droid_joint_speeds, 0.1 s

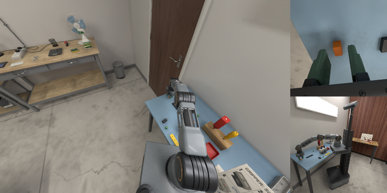R joints -3 79 42 0 59 58, 680 31 856, 0 0 -100, -82 -58 0, 33. Torso joints 594. Base. Camera 15 179 1617, 63 10 -77, 16 -99 0

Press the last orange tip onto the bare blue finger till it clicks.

[0.04, 0.35, -0.48, 0.00, 0.13, -0.06, 0.65, 0.000, 0.000, 0.000, 0.00]
